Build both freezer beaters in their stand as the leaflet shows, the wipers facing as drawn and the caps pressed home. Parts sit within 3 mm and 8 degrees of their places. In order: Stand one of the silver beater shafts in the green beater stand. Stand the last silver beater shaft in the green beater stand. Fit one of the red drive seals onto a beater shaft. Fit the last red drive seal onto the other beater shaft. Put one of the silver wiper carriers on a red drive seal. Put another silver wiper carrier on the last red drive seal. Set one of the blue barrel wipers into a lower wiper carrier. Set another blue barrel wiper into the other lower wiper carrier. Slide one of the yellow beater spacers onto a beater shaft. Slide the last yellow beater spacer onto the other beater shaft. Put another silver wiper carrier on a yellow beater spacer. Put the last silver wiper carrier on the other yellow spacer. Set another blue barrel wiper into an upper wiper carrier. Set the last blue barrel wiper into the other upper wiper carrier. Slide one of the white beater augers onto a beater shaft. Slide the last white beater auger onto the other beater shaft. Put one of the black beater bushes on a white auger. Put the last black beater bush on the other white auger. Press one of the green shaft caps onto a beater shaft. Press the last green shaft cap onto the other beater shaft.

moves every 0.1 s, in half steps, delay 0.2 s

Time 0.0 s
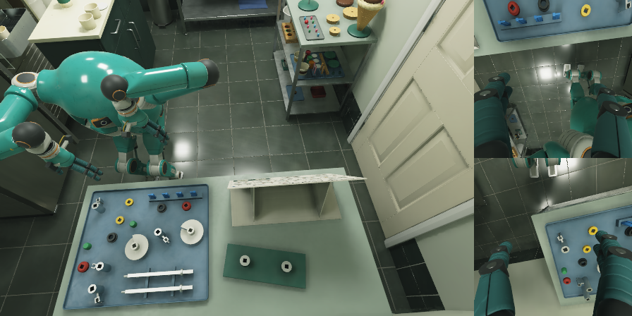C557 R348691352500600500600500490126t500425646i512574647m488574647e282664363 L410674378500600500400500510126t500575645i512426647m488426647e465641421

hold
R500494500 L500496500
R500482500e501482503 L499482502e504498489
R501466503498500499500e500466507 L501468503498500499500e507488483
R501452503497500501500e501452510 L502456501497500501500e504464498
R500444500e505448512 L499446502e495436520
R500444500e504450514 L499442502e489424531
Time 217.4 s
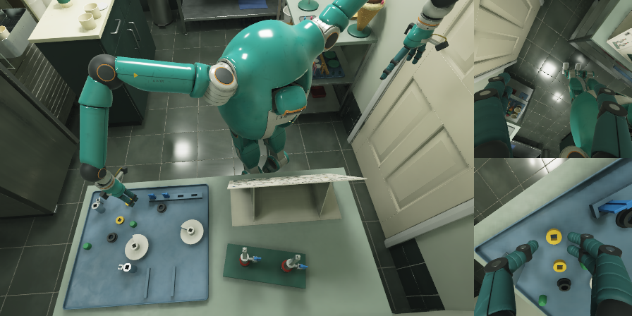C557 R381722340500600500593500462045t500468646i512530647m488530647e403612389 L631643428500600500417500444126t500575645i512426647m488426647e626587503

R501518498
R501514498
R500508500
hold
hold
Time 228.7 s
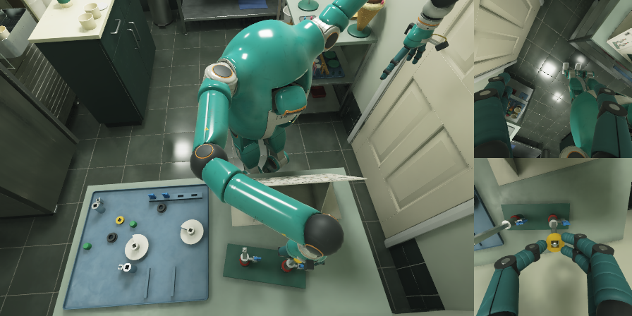C557 R532670279500600500600500491021t500482645i512521647m488519646e476628326 L631643428500600500417500444126t500575645i512426647m488426647e626587503

R500506500
hold
R500506500
R500508500
R500510500
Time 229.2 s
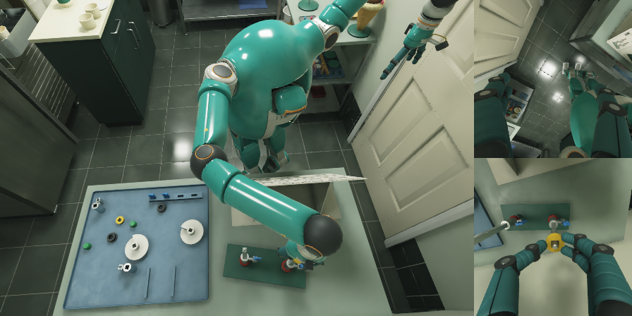C557 R532671279500600500600500491021t500482645i512521647m488519646e476628326 L631643428500600500417500444126t500575645i512426647m488426647e626587503

R500510500
R500510500
R500510500
R498512499
R498512499
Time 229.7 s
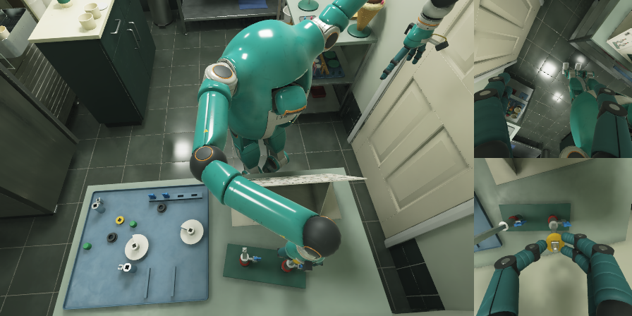C557 R532674279500600500600500491021t500482645i512521647m488519646e476630326 L631643428500600500417500444126t500575645i512426647m488426647e626587503

R500510500
R500510500
R500512500e498498501
R500512500t500511496
R500508500
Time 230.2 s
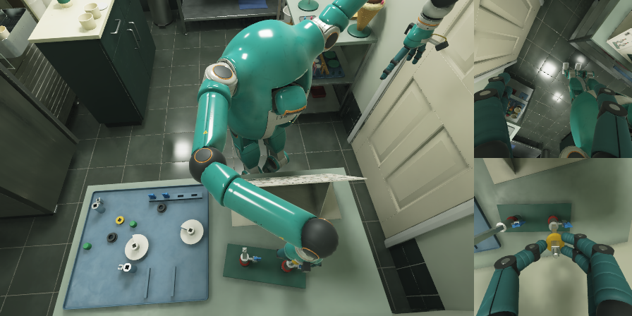C557 R532677279500600500600500491021t500482645i512521647m488519646e475631326 L631643428500600500417500444126t500575645i512426647m488426647e626587503

R500512500
R502510501
R502512501
R502512501
R500512500
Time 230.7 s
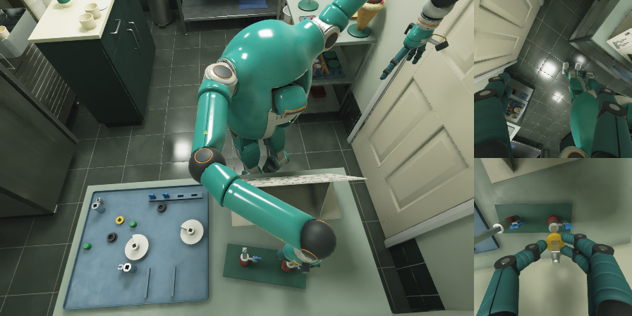C557 R532680279500600500600500491021t500482645i512521646m488519646e475632326 L631643428500600500417500444126t500575645i512426647m488426647e626587503

R500512500
R500512500
R500510500
R498510499
R498510499
